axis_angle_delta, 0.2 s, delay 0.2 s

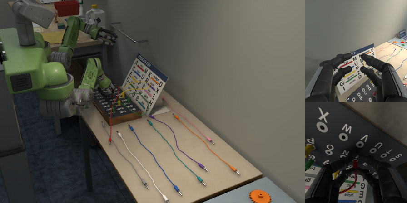R 485 386 81, 38 23 -90, -51 86 0, 12, tips 18 -14 147, 18 14 146, -18 6 147, -18 -10 147. L 575 503 371, 75 -56 -35, -60 -80 1, 21, tips 18 19 147, 18 -18 147, -18 -18 146, -18 19 146. Base. Camera -111 -1356 1051, 40 78 -49, 89 -45 1

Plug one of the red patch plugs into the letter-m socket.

right position: -0.2 -0.2 0.0; rotation: -0.63 0.78 0.05 0.8; gripper: 1.3; thumb: 0.0 0.0 0.0; index: 0.0 0.1 0.0; middle: 0.0 -0.6 -0.3; ring: 0.0 0.7 -0.3
left position: 0.1 0.1 -0.1; index: 0.0 0.0 0.0; middle: 0.0 0.0 0.0; ring: 0.0 0.0 0.0
base: 0.0 0.0 0.0
